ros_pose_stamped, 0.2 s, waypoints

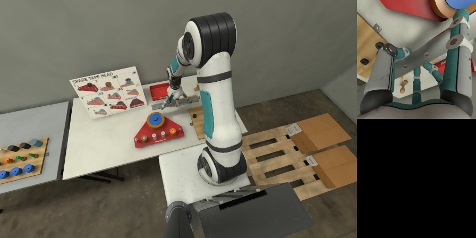R 545 46 1025, -1 1 -100, 100 0 -1, 35, tips 0 -30 146, 100 -33 140, 13 20 145, -13 20 145, -100 -32 140. Base. Head -15 61. Camera 7 170 1776, 47 -13 -87, -26 -97 0
pose: {position: {x: 0.5453, y: 0.0456, z: 1.0245}, orientation: {x: -0.707, y: -0.707, z: 0.002, w: 0.006}}
gripper: {position: 0.0351}
thumb: {thumb_x: 0.0000, thumb_y: -0.0297, thumb_z: 0.1462}
index: {index_x: 0.1000, index_y: -0.0328, index_z: 0.1399}
middle: {middle_x: 0.0128, middle_y: 0.0198, middle_z: 0.1450}
ring: {ring_x: -0.0125, ring_y: 0.0198, ring_z: 0.1451}
little: {little_x: -0.0998, little_y: -0.0320, little_z: 0.1402}
base: {forward: 0.0000, left: 0.0000, turn_left: 0.000}
head: {pan: -0.262, tilt: 1.063}

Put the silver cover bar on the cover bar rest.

pose: {position: {x: 0.5869, y: 0.0077, z: 1.0245}, orientation: {x: -0.710, y: -0.704, z: 0.000, w: 0.002}}
gripper: {position: 0.0202}
thumb: {thumb_x: 0.0000, thumb_y: -0.0026, thumb_z: 0.1317}
index: {index_x: 0.0998, index_y: -0.0327, index_z: 0.1403}
middle: {middle_x: 0.0148, middle_y: -0.0002, middle_z: 0.1370}
ring: {ring_x: -0.0145, ring_y: -0.0012, ring_z: 0.1371}
little: {little_x: -0.1001, little_y: -0.0323, little_z: 0.1402}
base: {forward: 0.0000, left: 0.0001, turn_left: 0.000}
